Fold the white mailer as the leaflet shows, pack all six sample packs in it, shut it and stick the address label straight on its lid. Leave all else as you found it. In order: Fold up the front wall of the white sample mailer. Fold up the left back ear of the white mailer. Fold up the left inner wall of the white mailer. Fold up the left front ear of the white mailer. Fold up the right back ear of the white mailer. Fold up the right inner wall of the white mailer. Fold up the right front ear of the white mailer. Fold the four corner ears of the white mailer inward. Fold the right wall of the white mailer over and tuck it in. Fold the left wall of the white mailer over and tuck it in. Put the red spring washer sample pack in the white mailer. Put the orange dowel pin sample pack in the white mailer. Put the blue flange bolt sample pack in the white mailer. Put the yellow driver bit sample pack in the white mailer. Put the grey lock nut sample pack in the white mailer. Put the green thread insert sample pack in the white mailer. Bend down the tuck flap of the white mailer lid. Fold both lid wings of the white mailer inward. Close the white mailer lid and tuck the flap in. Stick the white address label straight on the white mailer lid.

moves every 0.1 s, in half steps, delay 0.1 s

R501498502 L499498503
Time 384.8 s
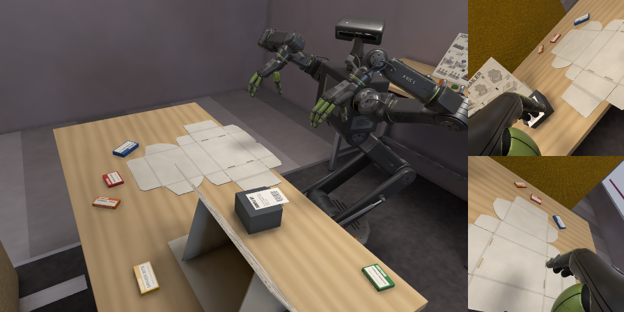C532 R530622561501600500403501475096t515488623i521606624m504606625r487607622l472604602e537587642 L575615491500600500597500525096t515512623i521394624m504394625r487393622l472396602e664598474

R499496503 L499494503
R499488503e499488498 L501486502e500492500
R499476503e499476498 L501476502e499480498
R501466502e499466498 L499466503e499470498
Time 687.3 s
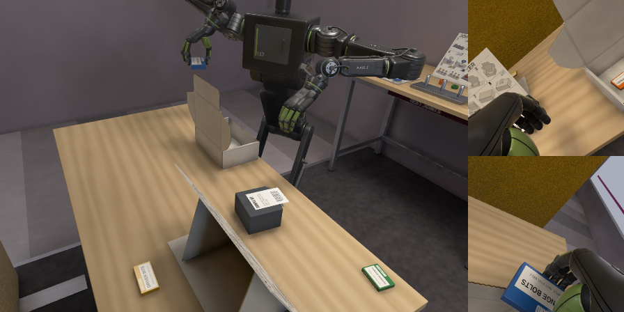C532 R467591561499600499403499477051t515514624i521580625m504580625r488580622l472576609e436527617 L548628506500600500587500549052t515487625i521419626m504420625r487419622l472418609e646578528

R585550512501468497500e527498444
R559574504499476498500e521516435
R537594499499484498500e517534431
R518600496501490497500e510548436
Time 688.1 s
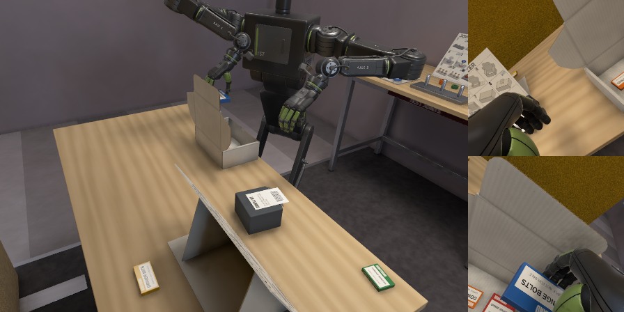C532 R482630559501600500411501454051t515514624i521580625m504580625r488580622l472576609e441544590 L548628506500600500587500549052t515487625i521419626m504420625r487419622l472418609e646578528

R504600494498492501500e503584459
R502584495498494501500e494586472
R500564496500494500500e487584491
R499536498
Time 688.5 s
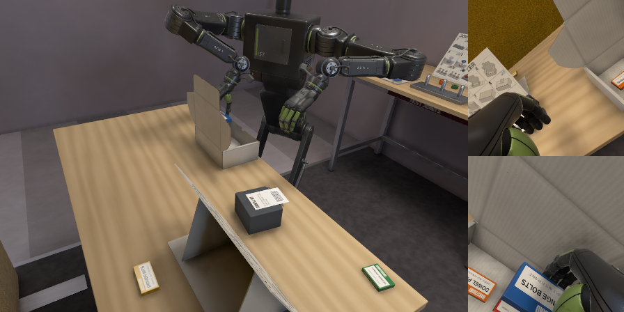C532 R483649558500600500414500449051t515514624i521580625m504580625r488580622l472576609e441562584 L548628506500600500587500549052t515487625i521419626m504420625r487419622l472418609e646578528

hold
hold
hold
R490530507e483542510
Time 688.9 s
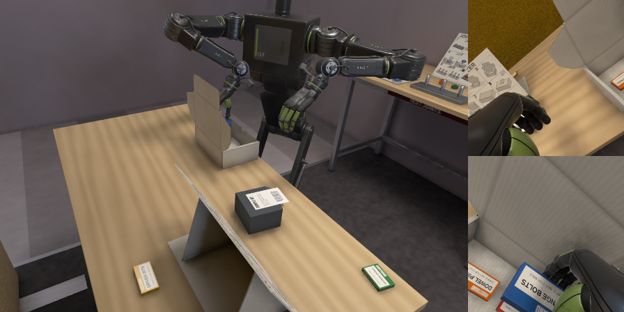C532 R483651558500600500414500448051t515514624i521580625m504580625r488580622l472576609e440564584 L548628506500600500587500549052t515487625i521419626m504420625r487419622l472418609e646578528

R481566511497500499500e471586524 Le499494498
R483582510e477602526
R492580506e490598522
R499560503e500568513
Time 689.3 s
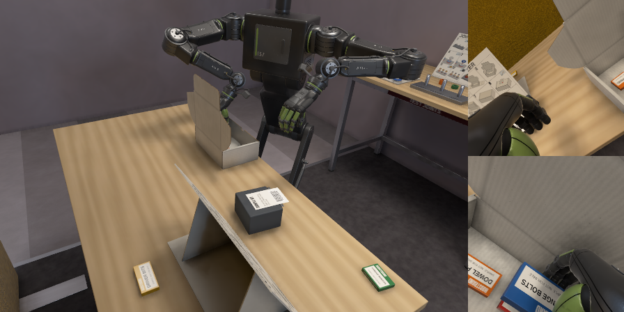C532 R480667559500600500415500448051t515514624i521580625m504580625r488580622l472576609e436584589 L548628506500600500587500549052t515487625i521419626m504420625r487419622l472418609e646577528

R501540502500500500500
R501518502
hold
R499498503
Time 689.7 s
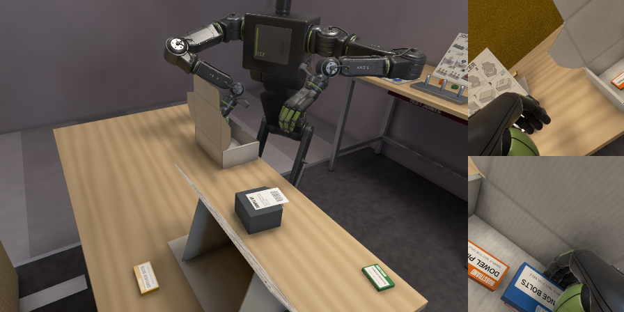C532 R480673559500600500415500448051t515514624i521580625m504580625r488580622l472576609e437589590 L549628506500600500587500549052t515487625i521419626m504420625r487419622l472418609e646577528

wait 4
R499498503
hold
hold
R498500501
R498504501e500510504
R501508502e496520511
